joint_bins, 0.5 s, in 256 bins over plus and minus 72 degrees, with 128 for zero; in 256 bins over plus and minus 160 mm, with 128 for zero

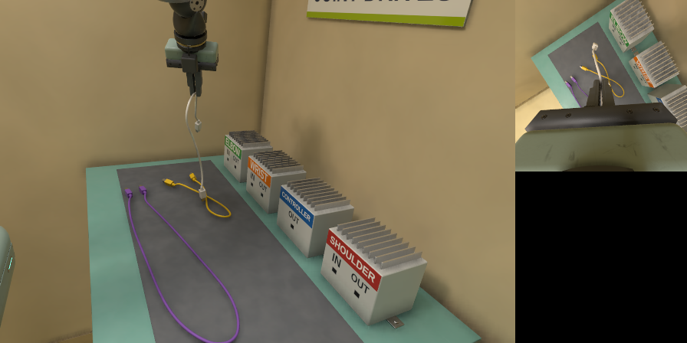R joints -34 20 -9 90 23 52 -48, 541 319 311, 19 38 -91, 89 -45 0, 4. Torso joints 504. Camera 301 -509 484, 42 81 -41, 90 -43 8

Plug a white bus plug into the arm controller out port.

128 128 128 128 128 128 128 0 128
